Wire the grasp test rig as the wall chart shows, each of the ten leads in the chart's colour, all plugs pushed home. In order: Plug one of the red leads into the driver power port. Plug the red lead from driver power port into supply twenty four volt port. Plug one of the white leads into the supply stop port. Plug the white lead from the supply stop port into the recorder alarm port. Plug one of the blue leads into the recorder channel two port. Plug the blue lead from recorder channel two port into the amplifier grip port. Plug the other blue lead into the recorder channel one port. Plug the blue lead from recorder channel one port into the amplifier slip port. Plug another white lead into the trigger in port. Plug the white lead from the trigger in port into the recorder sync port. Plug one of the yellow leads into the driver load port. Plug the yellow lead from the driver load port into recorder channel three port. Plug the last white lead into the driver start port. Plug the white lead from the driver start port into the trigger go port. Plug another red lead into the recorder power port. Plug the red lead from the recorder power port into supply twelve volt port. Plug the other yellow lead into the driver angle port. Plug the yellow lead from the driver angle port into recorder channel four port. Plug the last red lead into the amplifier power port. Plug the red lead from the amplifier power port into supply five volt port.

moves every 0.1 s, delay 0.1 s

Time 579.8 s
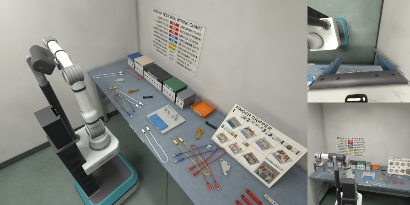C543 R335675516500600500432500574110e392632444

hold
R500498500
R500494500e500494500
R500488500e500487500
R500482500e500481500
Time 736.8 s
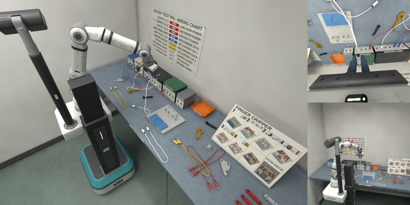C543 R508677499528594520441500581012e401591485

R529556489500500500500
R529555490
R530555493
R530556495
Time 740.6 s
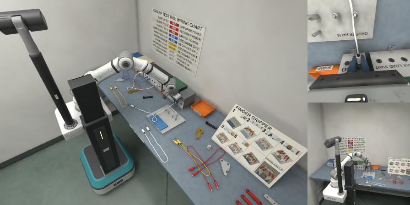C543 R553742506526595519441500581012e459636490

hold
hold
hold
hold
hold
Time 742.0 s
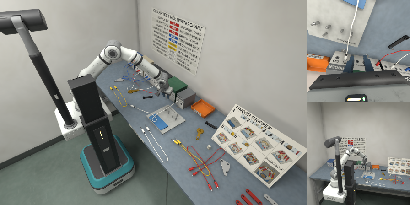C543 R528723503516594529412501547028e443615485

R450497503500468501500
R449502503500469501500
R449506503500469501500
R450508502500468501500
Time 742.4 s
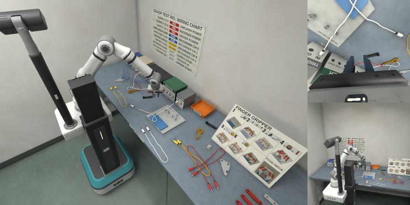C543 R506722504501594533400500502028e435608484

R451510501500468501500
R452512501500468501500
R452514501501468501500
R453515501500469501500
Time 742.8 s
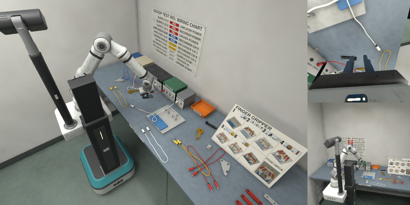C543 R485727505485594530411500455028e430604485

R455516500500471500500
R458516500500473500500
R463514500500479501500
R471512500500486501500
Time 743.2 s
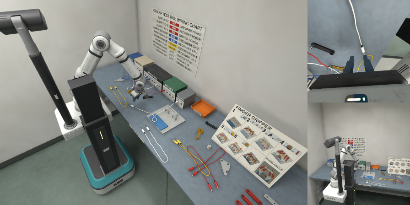C543 R467733505475594522434500425028e427603488

R483507500500493500500
hold
hold
hold
hold
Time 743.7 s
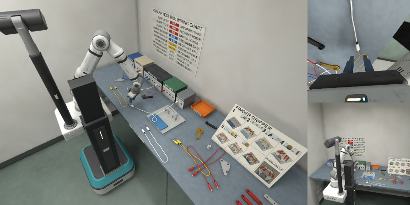C543 R459737505472594519445500417028e427602489

R501513500500498500500
R502526501500496500500
R503530501500496500500
R501526501500497500500
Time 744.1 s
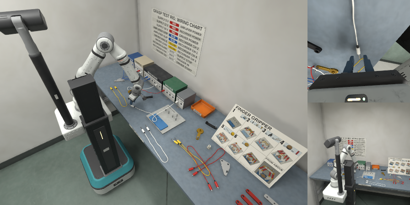C543 R460744505471594518448500415028e432606490

R500520500
R500515500
R500510500
R500505500
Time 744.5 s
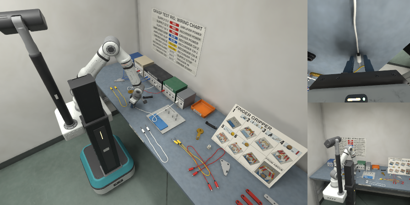C543 R460752505470594517449500414028e439612491

R500502500
R500501500500500500472
hold
hold
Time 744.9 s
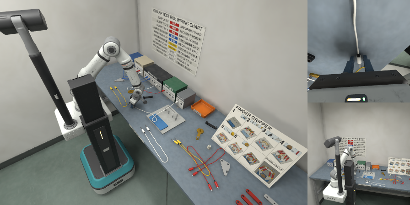C543 R460753506471594518449500414023e440613491

hold
hold
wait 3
R504484500500501500500
R508466501500503500500
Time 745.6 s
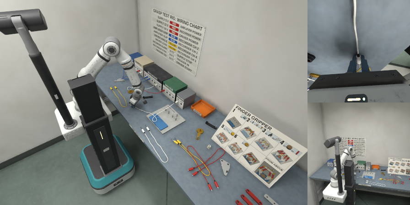C543 R460753505471594518449500414012e440613491

R512451502500508500500
R514443503500513500500
R516439503500516501500
R516438502500517501500
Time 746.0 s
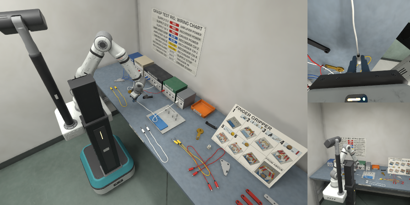C543 R465734506473594521440501420012e427602489

R516438502500517500500
R516438503500517500500
R516437503500517501500
R517437503500517501500
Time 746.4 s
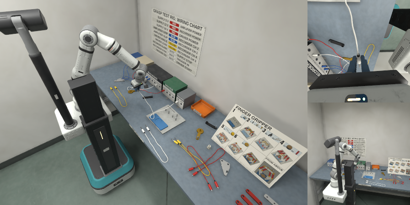C543 R472706507479594527421500438012e411594486

R517437503500518500500
R517438503501518500500
R518438504501517500500
R520438506500517500500
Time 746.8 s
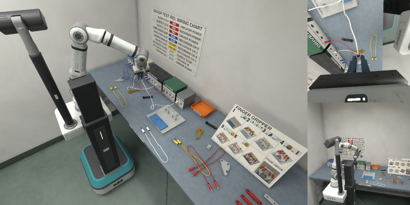C543 R479679508487594531408500461012e400590485

R522439510500517500500
R523442515501517500500
R527453525501518500500
R530470536500518500500
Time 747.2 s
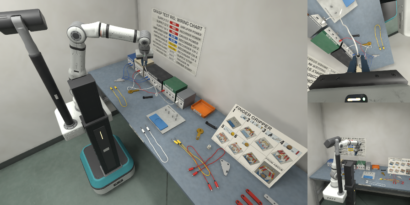C543 R488652512495594534401500486012e398590485

R527503542500517500500
R521533541501517500500
R515551533501517499500
R511558526501517499500
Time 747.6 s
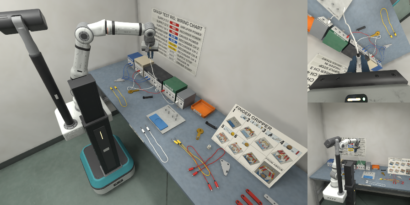C543 R498649526503594533400500509012e406592490

R507561521500517499500
R505563518500518500500
R504564516500518500500
R504565514500517499500
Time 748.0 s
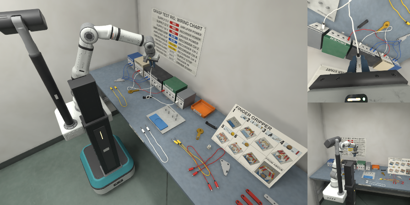C543 R503677538513594532407500538012e410594495

R503564513500517499500
R502564512500517500500
R502564511500517500500
R502564511500517499500
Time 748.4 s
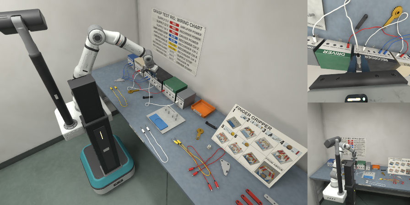C543 R505705544520594527420500560012e419600501

R501561511500516499500
R501556510500514500500
R501546508500510500500
R500534506500506500500
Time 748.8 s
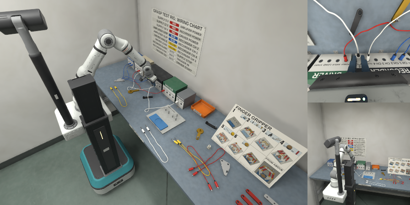C543 R506731549526594521437500578012e431609510

R499518503
hold
R500500500
hold
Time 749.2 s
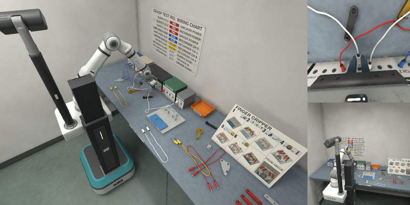C543 R506741550527594520441500581012e435614514

hold
R505502502
R509505505500501500500
R509504505
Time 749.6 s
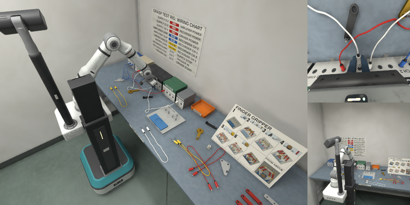C543 R507741551527594520441500581012e436615514

R506501504
R505499504
R506500505
R509500507
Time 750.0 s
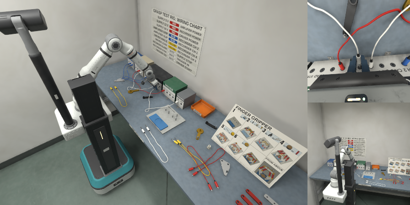C543 R510742553527594520442500581012e438617515

R512499509
R513499509501500499500
R514500510
R513500509
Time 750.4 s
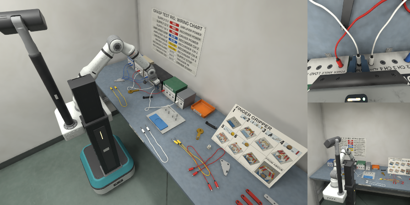C543 R514742556527594520442499581012e440620517

R513500509
hold
R507499505
hold
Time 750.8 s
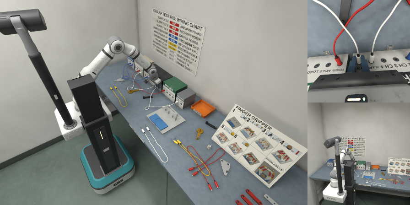C543 R516742557526594519442499581012e441622517

R506499504
R503499502
R500499499
R499499499
hold
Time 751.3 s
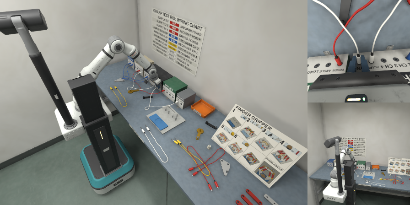C543 R516742557527594520442500581012e441621517

hold
R499499499500500500515
hold
hold
hold
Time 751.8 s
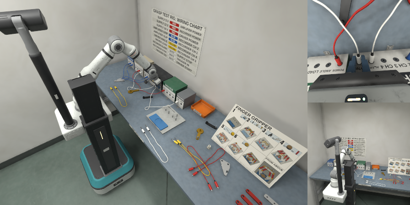C543 R516742557527594520442500581019e441621517

hold
hold
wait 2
R492485496
R482471492500498500500
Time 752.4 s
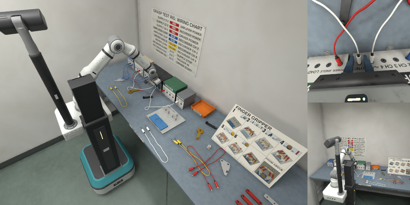C543 R516742557527594520442500581027e440621517

R467463492500491500500
R456464496499482500500
R446470502499475500500
R439477507500471500500
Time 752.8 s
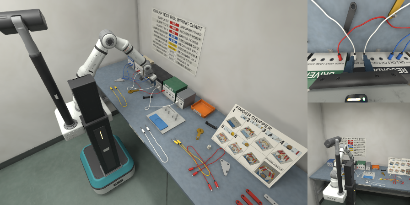C543 R506730554526594523434500575027e428608511

R437485510500469501500
R436492511500468501500
R435499512500468501500
R434504512500469500500
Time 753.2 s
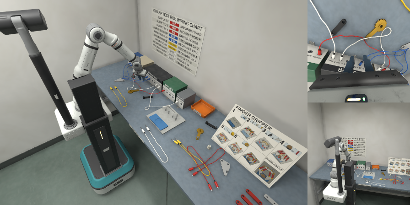C543 R479721558514594531409500541027e413598507

R434509512500469501500
R435514511500468501500
R437518510500468501500
R438520510500469501500
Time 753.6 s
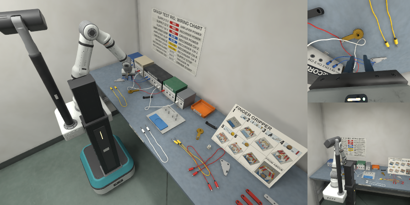C543 R447724564497594534401501489027e404595509

R441521509500470500500
R446522508500472500500
R456519506500480501500
R468514505500488501500
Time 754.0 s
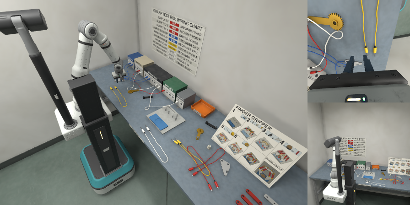C543 R422733568483594529415501447027e401597516

R483507503500494501500
R494502501
hold
R500500500500500500500
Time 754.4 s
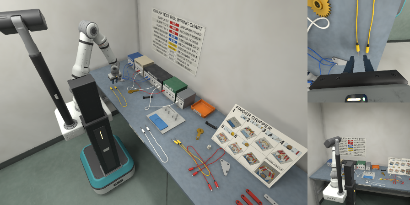C543 R413737569479594527422500438027e400598521

hold
hold
R501513501
R501526503500501500500
R501530503
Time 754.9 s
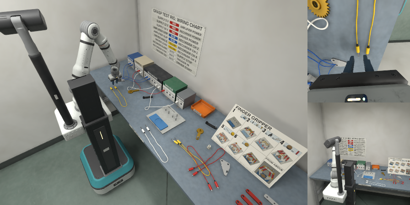C543 R413739569479594527422501438027e402599523

R500527501
R500521500499500500500
R500515500
R500509500
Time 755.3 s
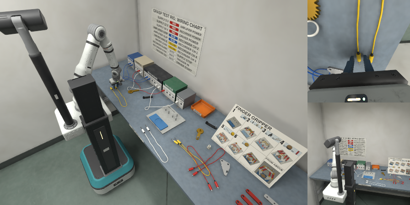C543 R414752571479594526421500438027e408607532

R500505500
hold
hold
R500502500500500500473
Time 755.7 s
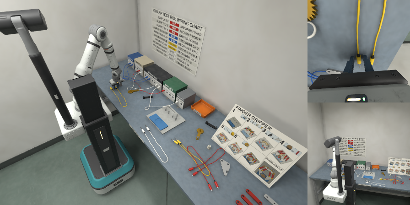C543 R414753571479594527421500438027e410609534

hold
hold
hold
hold
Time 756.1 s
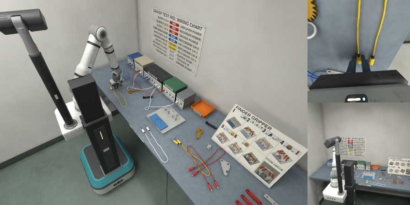C543 R414753571479594527421500438013e410609534

hold
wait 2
R499485500500501500500
R499466501501502500500
R499450501501505500500
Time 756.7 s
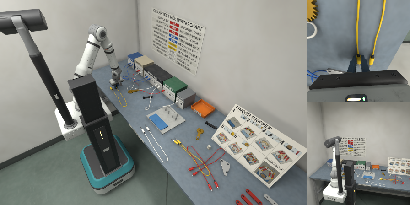C543 R414751571479594527421500439012e408607532

R499442502500508500500
R498439505499510500500
R498438506500511500500
R498437506500512501500
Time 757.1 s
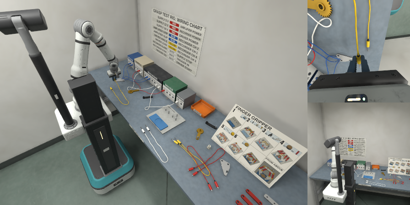C543 R413727572483594529415501448012e393593513

R497437506500513501500
R496438508500513500500
R495438509500512500500
R495438509500512501500
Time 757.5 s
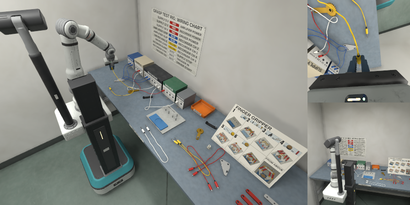C543 R412699574489594532407501464012e379587493

R495438509500512501500
R496437508500512501500
R496437508500512501500
R497438507500512500500
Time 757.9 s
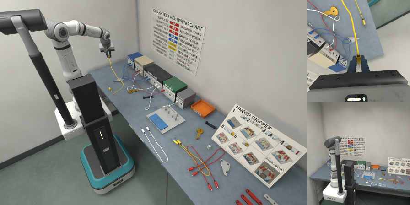C543 R410671578494594533402500482012e371587480

R497438507500512500500
R498437506500512500500
R498439505500511500500
R499446503500510501500
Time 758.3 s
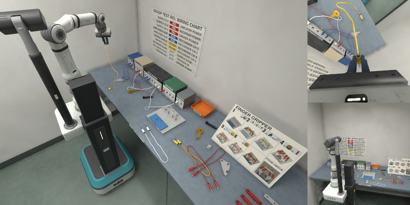C543 R408646580500594534400501498012e369587475

R500455502500509501500
R501464502500507500500
R500469502500506500500
R500471501500505500500
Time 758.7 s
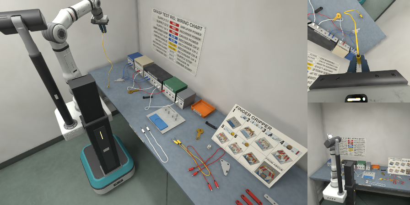C543 R408622581505594533401500514012e370587477

R501470500500505500500
R502465499500507500500
R504459498500508500500
R510459491500508500500
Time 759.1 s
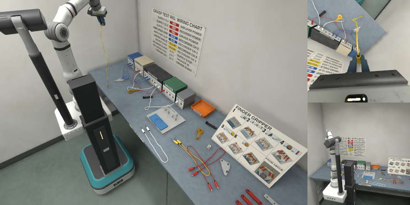C543 R408608580508594533403500523012e372587481

R517465483500509500500
R521476478500508500500
R522488477500507500500
R522496477500506500500
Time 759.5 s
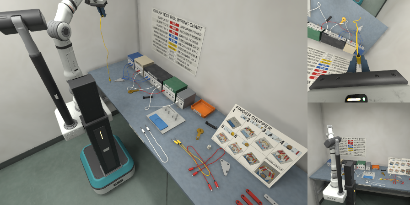C543 R415593574512594532406500535012e373587484

R522499477500506500500
R525499473500507499500
R529500469499508499500
R535500463499509500500
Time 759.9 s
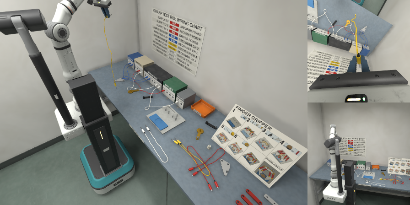C543 R425592563515594531410500544012e371587480

R538500460500510500500
R533502465500509499500
R525504473499507499500
R521506477499507500500
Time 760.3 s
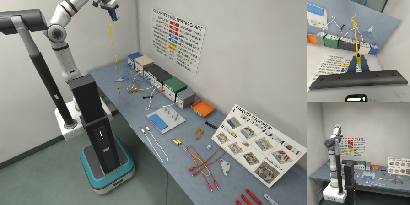C543 R440592547519594529417499556012e368587479

R522510478499507500500
R522516477499507499500
R521524477500507499500
R520537479500509500500
